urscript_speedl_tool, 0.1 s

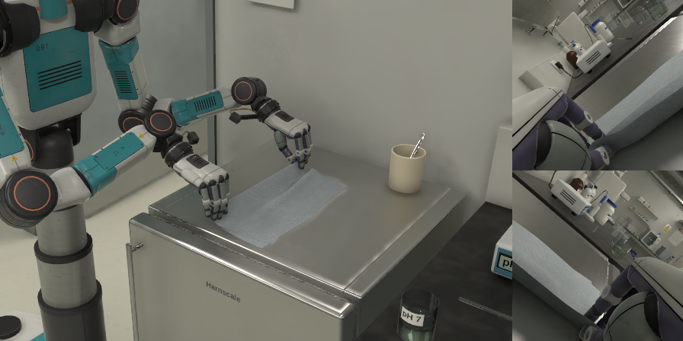R -63 724 1252, 27 94 -20, 75 -33 -57, 0, tips 16 35 122, 22 49 119, 4 47 123, -12 48 119, -28 50 106. L 113 723 1485, 27 94 -21, -75 34 57, 0, tips 17 -46 120, 21 -59 122, 2 -49 123, -13 -49 119, -28 -52 107. Camera 758, 1 45 89, 100 -1 0

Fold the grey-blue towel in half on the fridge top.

speedl(in_tool([0.002, 0.115, -0.084, 0.05, 0.00, 0.00]), a=5) # right
rq_move(255) # right
set_thumb([0.000, 0.000, 0.000]) # right
set_index([0.000, 0.000, 0.000]) # right
set_middle([0.000, 0.000, 0.000]) # right
set_ring([0.000, 0.000, 0.000]) # right
set_little([0.000, 0.000, 0.000]) # right
speedl(in_tool([-0.005, -0.120, -0.084, -0.06, -0.05, 0.02]), a=5) # left
rq_move(255) # left
set_thumb([0.000, 0.000, 0.000]) # left
set_index([0.000, 0.000, 0.000]) # left
set_middle([0.000, 0.000, 0.000]) # left
set_ring([0.000, 0.000, 0.000]) # left
set_little([0.000, 0.000, 0.000]) # left
